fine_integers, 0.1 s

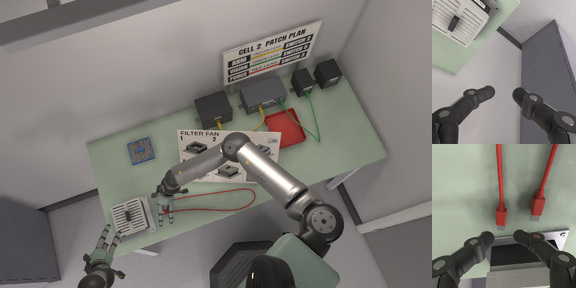R 601 16 56, 19 29 -94, -84 54 0, 21, tips 0 -20 145, 23 100 131, 0 19 147, -23 103 129. L 574 304 304, 52 1 -85, -14 99 -7, 20, tips 0 19 144, 23 -98 133, 0 -18 147, -23 -98 133. Base. Camera 190 35 1620, 24 -23 -94, -74 -67 -3
60098,1595,5649,-13494,24790,2377,2128,0,-2040,14466,2303,10042,13116,0,1859,14670,-2303,10258,12922,57351,30390,30419,-2102,25849,-395,2008,0,1933,14447,2303,-9779,13336,0,-1845,14662,-2303,-9838,13287,0,0,0

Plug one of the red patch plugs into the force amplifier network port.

60047,1556,4452,-13410,24752,2160,2145,0,-2053,14461,2303,10285,12875,0,1867,14665,-2303,10269,12947,57326,30405,30453,-2104,25845,-398,2064,0,1971,14458,2303,-10242,12868,0,-1828,14628,-2303,-10254,12881,1,2,0
